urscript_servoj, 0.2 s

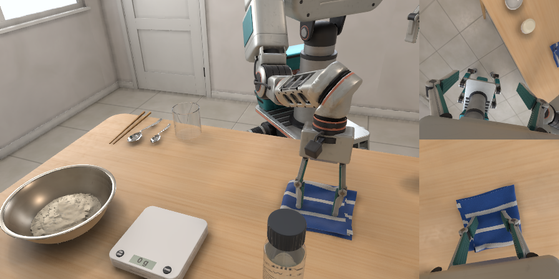R joints 44 14 5 72 132 136 -18, 657 -468 22, 10 -10 -99, -70 -71 0, 63. L joints 120 7 -102 89 -94 99 -132, 494 -19 284, 0 0 -100, 0 -100 0, 144. Torso joints 251. Camera 1090 -860 534, -81 28 -52, 37 93 -7
servoj([0.7708, 0.2471, 0.0951, 1.2614, 2.3067, 2.3683, -0.3197]) # right
rq_move(143) # right
servoj([2.0945, 0.1205, -1.7855, 1.5588, -1.6453, 1.7241, -2.3097]) # left
rq_move(0) # left
set_torso([0.251])

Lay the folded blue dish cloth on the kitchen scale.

servoj([0.7677, 0.2405, 0.1023, 1.2551, 2.3090, 2.3503, -0.3122]) # right
servoj([2.0945, 0.1187, -1.7860, 1.5550, -1.6449, 1.7251, -2.3122]) # left
